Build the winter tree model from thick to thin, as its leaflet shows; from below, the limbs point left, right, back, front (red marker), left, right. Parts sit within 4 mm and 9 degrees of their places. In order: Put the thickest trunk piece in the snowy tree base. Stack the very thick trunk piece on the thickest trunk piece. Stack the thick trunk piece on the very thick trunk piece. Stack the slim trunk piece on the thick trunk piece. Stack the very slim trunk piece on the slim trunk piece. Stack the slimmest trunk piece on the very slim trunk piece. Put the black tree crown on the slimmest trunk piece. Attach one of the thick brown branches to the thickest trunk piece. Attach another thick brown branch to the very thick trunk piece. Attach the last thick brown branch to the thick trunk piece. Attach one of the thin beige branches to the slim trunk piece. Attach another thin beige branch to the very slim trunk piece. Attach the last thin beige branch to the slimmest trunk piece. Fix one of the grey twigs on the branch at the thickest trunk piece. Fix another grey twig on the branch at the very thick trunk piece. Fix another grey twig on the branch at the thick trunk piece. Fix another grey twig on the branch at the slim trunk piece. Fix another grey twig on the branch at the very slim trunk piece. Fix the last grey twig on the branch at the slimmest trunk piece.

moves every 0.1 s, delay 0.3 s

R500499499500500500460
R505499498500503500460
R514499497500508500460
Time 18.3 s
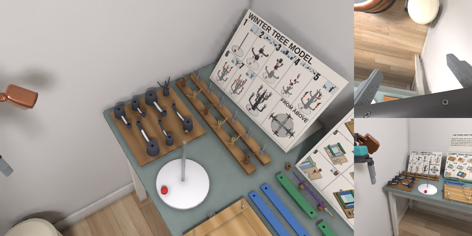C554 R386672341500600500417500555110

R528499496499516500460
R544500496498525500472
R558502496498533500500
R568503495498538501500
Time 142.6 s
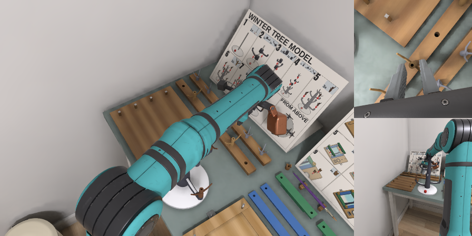C554 R538719401460591507517500599023

hold
hold
hold
hold
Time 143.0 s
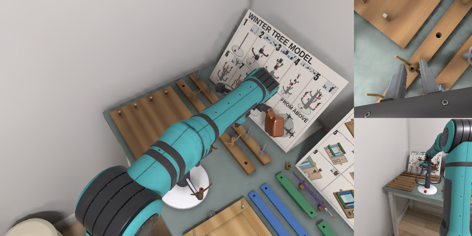C554 R537721401460591507517500599023

hold
R500490500
R500481500
R499472499500501500500
R497466497500503499500
R492455491498507498500
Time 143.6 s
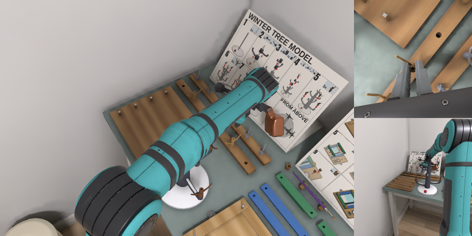C554 R537721401460592506517500599010

R485445484497512497500
R478438475495517496500
R472436467494522495500
R467436462493525495500
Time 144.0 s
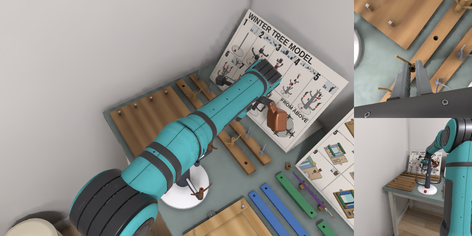C554 R537711401461592507520501598010

R464438458493527496500
R462442458494529496500
R460448457494530497500
R458454460495531498500
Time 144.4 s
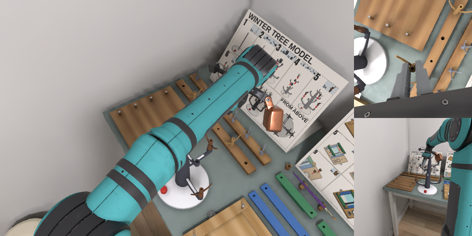C554 R529691392468594509541505591010

R455460462497532499500
R450467463499533499500
R447474463501534499500
R446482462504535498500
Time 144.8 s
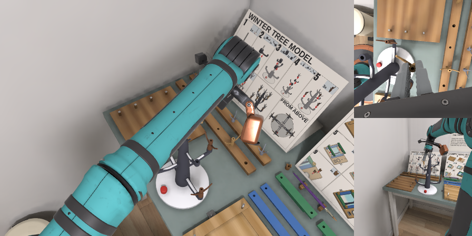C554 R516674378476596513570508571010

R448490462506535498500
R455498461507534498500
R465504460508532498500
R478510459509531497500
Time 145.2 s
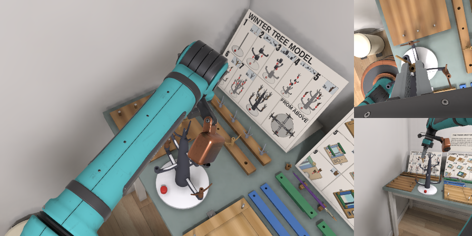C554 R500665367484596521591507540010

R489514458509529497500
R497517461508524497500
R502517468506518498500
R503517478504512499500
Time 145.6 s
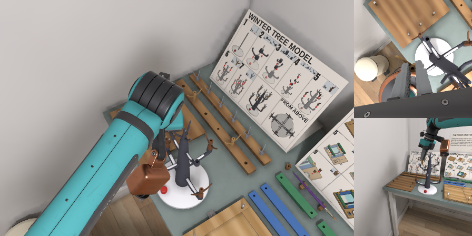C554 R487665355497594533600502504010

R503515487
R502511493
hold
hold
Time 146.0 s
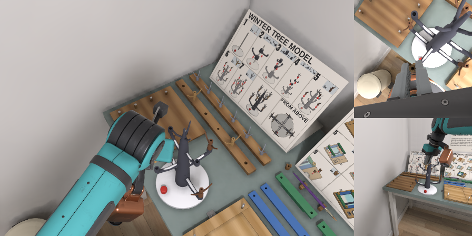C554 R486671344508591540598500481010

hold
hold
hold
hold
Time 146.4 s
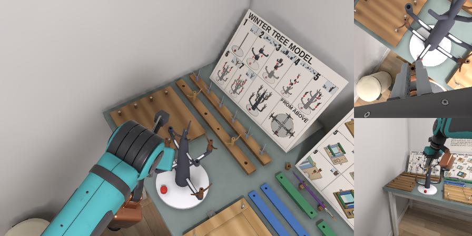C554 R487674342509591540598500478010

R501500500
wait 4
R500501500500499500500
R500504501
R500506501
R500506500500499500500
R500506499
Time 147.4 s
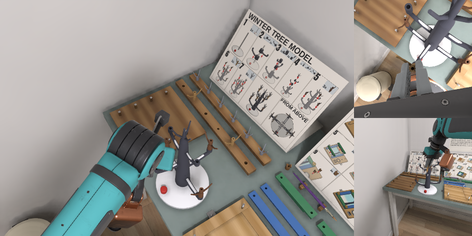C554 R487674342509591540598500479010

R500506499
R501507499
R501506499
R500504499
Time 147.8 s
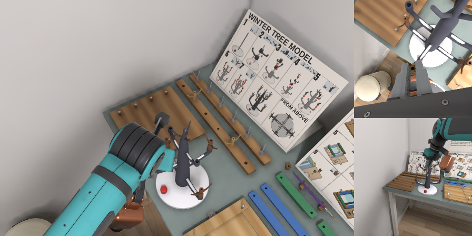C554 R487677342508591540598500480010

hold
R500500500
hold
hold
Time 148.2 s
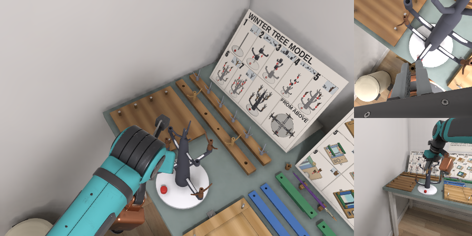C554 R487679342508591540598500480010

R500500500
R500500499500500500515
R500500499500500500512
hold
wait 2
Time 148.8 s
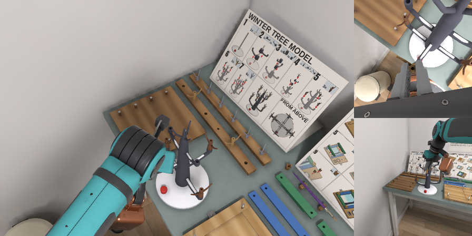C554 R487679342508591540598500480021

R500492497
R500485494
R502481493500498500500
R506482494500494500500
R517483498500487501500
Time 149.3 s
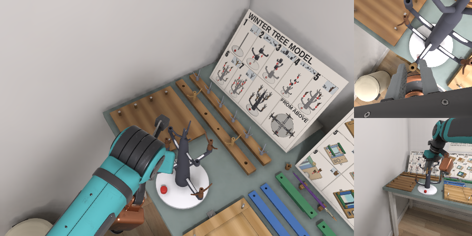C554 R487678342508591540598500480022

R528485501499479502500
R541488505499471503500
R550491509498466502500
R554496513498466502500
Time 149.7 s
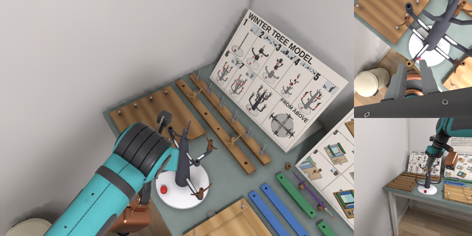C554 R490672340504591540599501488022

R554500516497467501500
R554505519497468500500
R554509522497468499500
R554515527497467498500
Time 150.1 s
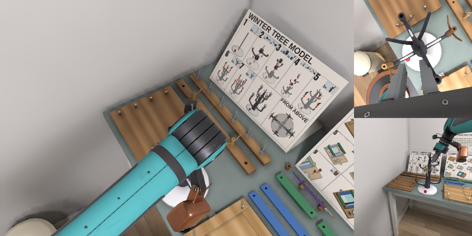C554 R505669344488592537597503524022

R553521532497464497500
R550529537498462497500
R545536542498461496500
R537544545499461496500
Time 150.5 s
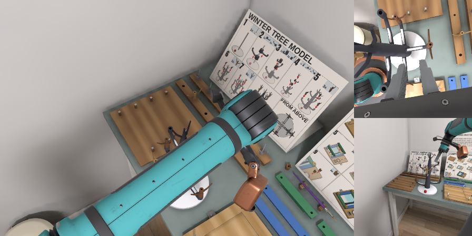C554 R522673351476593527581504558022

R530550546500461495500
R526554544500461495500
R523556540501462495500
R521555535501463495500
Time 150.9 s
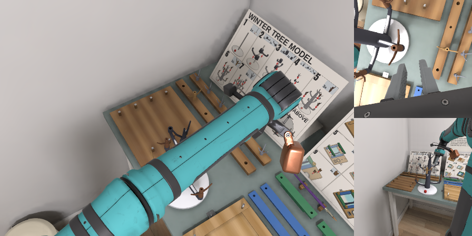C554 R537685365471595512549503587022

R519551530502466496500
R515541524502473497500
R511529518502481497500
R506516510501489498500
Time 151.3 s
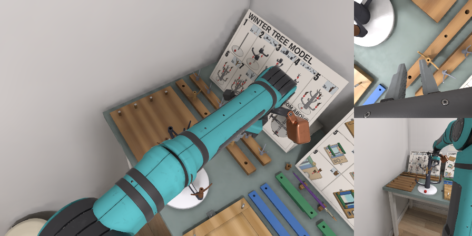C554 R545703378473596501508502600022

hold
hold
hold
hold
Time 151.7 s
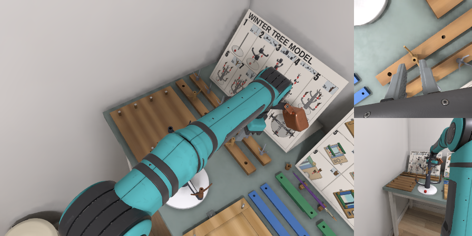C554 R549713384476597496486500599022

hold
hold
R498498499
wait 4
R497507499
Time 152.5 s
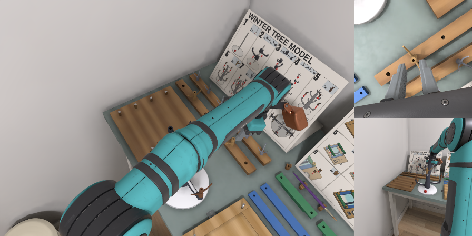C554 R549713384476597496485500599022

R495516499
R493523499
R493522499
R495516499
hold
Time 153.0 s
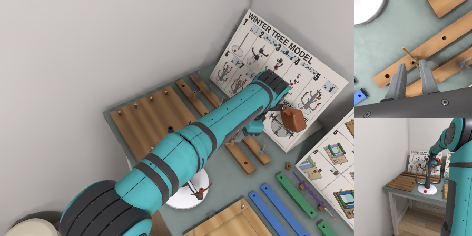C554 R548716384476597496485500599022

hold
R499499499500500500477
hold
hold
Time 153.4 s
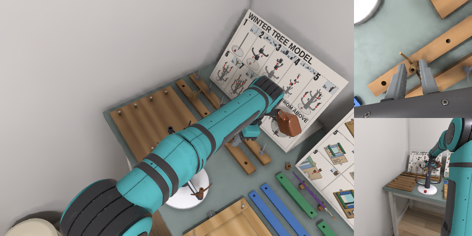C554 R547721384476597496485500599022

R499499499
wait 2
R499491499
R499484499
R498476498
R495471497
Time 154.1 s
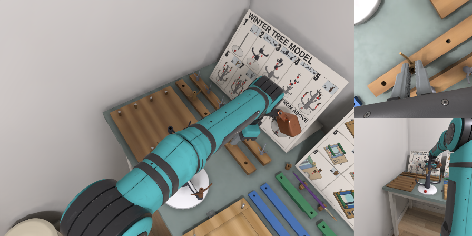C554 R547721384476597496485500599010

R486463495
R476456492
R464448488499500501500
R456443485
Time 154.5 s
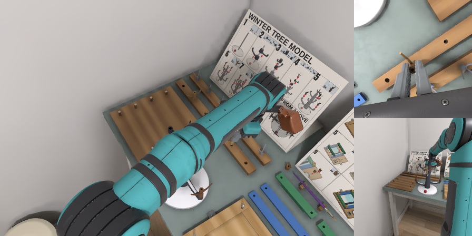C554 R546716384476597496485500599010

R451441483499500502500
R448441482499500502500
R447445482
R447449483499501501500
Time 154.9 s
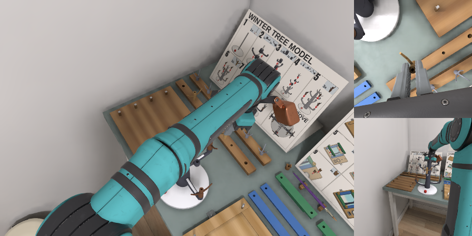C554 R537701381476597496485501599010

R446451482
R446451480500502500500
R448455479501502500500
R452461481501502500500
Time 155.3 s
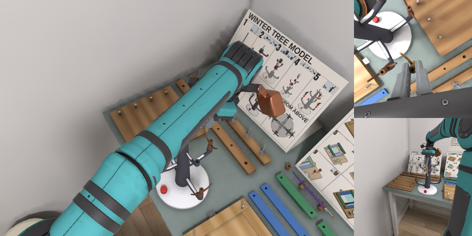C554 R520683376475597495486501599010

R461472486502502500500
R472482491
R483493495501501500500
R490501498
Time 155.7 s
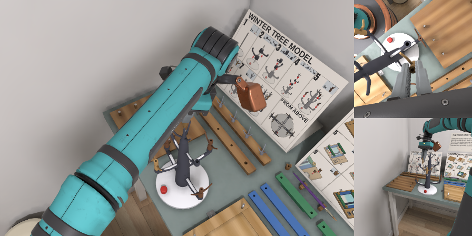C554 R504668370475597496488501599010

R495504499
R498503499
hold
hold
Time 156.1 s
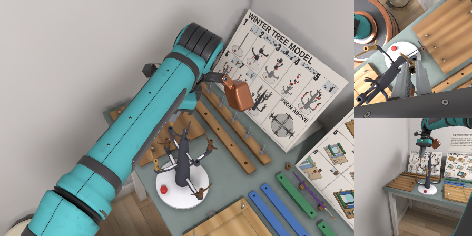C554 R496665368475597498489500599010

hold
R499500499500500499500
R498502500
R498503500
R498505500
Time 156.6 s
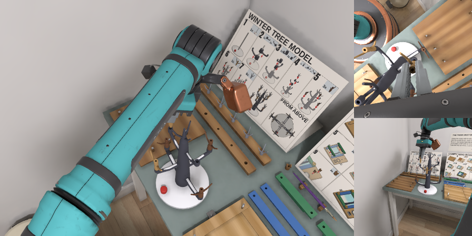C554 R496666368475597498489500599010

R498506500
R499506499
R499506499
R499506498
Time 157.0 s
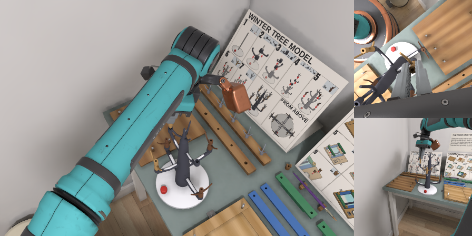C554 R496667368476597497489500599010

R499507498
R500499499
R500498499
hold
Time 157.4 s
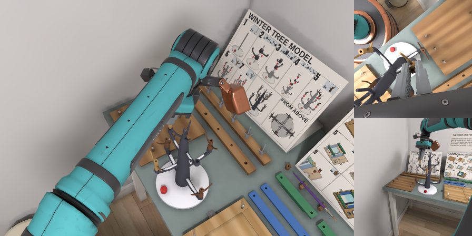C554 R495668368476597498489499599010

hold
hold
hold
R499496498
R499493498
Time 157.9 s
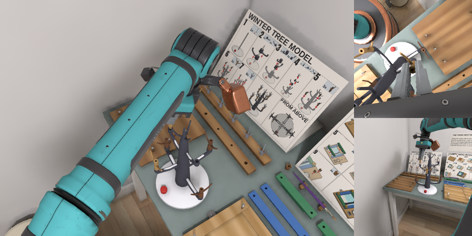C554 R496668368476597498489500599010

R499493498
hold
hold
R500498499
hold
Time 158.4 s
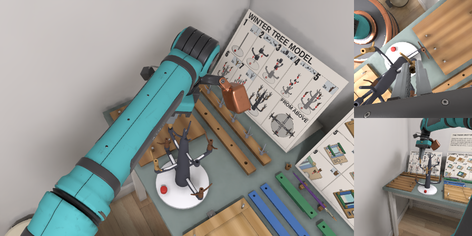C554 R496667368476597497489500599010

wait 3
R499500498501501500500
R499501498
R499503498
R499505498
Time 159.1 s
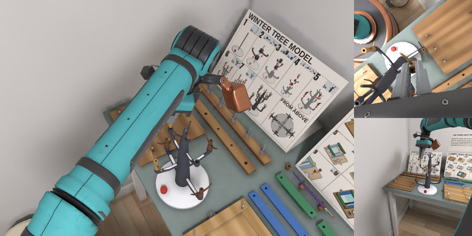C554 R496666368476597497489500599010

R499506499
R499506499
R499506499
R499506498
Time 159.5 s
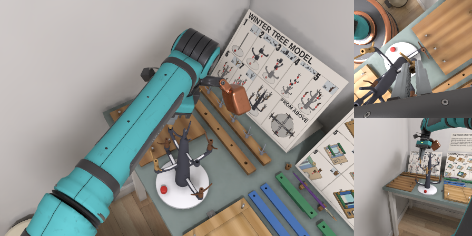C554 R496668368476597498490499600010

hold
R499501498500500500500
hold
hold
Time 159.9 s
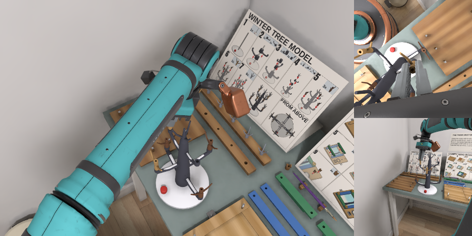C554 R496670368476597498490499600010

R500500499
R501500499500500500514
R501500499500500500513
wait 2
R500497499
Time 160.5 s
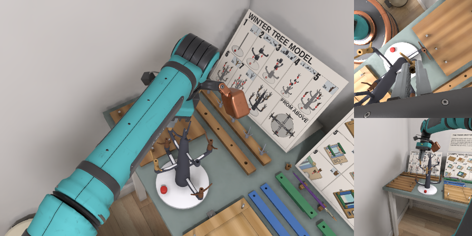C554 R496671367476597498490499600016

R501490499
R504482500
R506477503
R508478507500499499500
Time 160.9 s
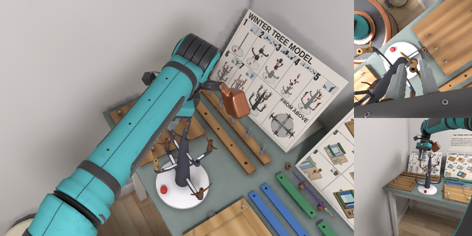C554 R496670367476597498490500600023

R509484518499497499500
R511491529498494498503
R512503540498492497500
R513515548499491497500
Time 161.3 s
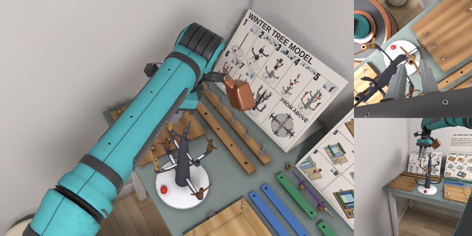C554 R498664369476597498490500599023

R513530554500490497500
R514541558501489497500
R516549559501489497500
R517553558502489498500
